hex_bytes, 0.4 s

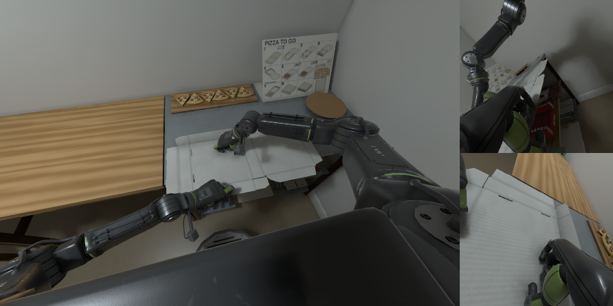R -3 612 404, 14 99 -3, -96 14 24, 28, tips 16 16 107, 17 74 104, 6 44 75, -10 40 66, -22 39 60. L -23 624 204, 35 91 21, -78 41 -47, 30, tips 16 -16 107, 16 -78 108, 6 -44 74, -10 -40 66, -21 -39 60. Base. Head -13 56. Camera 1432, 0 83 55, 100 0 0

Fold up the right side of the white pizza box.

800800800800800800AAD8008008007F583381880080080080080080080080080078977472D7F97FD7FFAF3800800800800800800800800800800800800800800800800800800800800
